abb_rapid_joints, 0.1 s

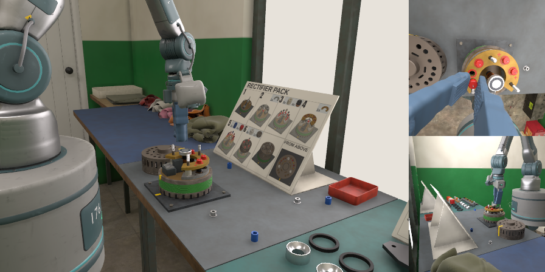R joints -41 27 126 -11 32 -137, 358 253 146, 2 -12 -99, 14 -98 12, 14. Torso joints 255. Camera 328 -632 399, 10 96 -27, 99 -11 0
MoveAbsJ [-41.1,26.5,125.6,-10.9,31.8,-137.3], vmax, fine, tool0;
g_MoveTo 13.9;
Set_torso [255.0];

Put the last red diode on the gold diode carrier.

MoveAbsJ [-41.1,26.7,125.9,-11.1,31.5,-137.2], vmax, fine, tool0;
g_MoveTo 9.6;
